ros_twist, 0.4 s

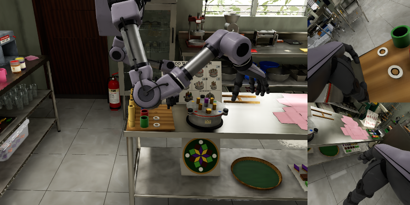R 481 -310 413, 0 0 -100, 82 57 0, 96, tips 15 -12 123, 26 105 124, 5 106 125, -16 106 122, -40 102 103. L 222 228 93, 0 0 -100, -17 98 0, 29, tips 15 -15 114, 23 -75 109, 5 -44 74, -11 -40 66, -27 -38 59. Base. Camera 170 -1224 806, -2 90 -43, 100 3 0

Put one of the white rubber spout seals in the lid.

right_twist: {linear: {x: 0.000, y: 0.000, z: 0.000}, angular: {x: 0.00, y: 0.00, z: 0.00}}
right_gripper: {position: 0.096}
right_thumb: {thumb_x: 0.000, thumb_y: 0.000, thumb_z: 0.000}
right_index: {index_x: 0.000, index_y: 0.000, index_z: 0.000}
right_middle: {middle_x: 0.000, middle_y: 0.000, middle_z: 0.000}
right_ring: {ring_x: 0.000, ring_y: 0.000, ring_z: 0.000}
right_little: {little_x: 0.000, little_y: 0.000, little_z: 0.000}
left_twist: {linear: {x: -0.152, y: -0.003, z: -0.088}, angular: {x: 0.00, y: 0.00, z: 0.00}}
left_gripper: {position: 0.030}
left_thumb: {thumb_x: 0.000, thumb_y: -0.013, thumb_z: -0.015}
left_index: {index_x: 0.000, index_y: 0.000, index_z: 0.000}
left_middle: {middle_x: 0.000, middle_y: 0.000, middle_z: 0.000}
left_ring: {ring_x: 0.000, ring_y: 0.000, ring_z: 0.000}
left_little: {little_x: 0.000, little_y: 0.002, little_z: 0.002}
cmd_vel: {linear: {x: 0.000, y: 0.000}, angular: {z: 0.000}}
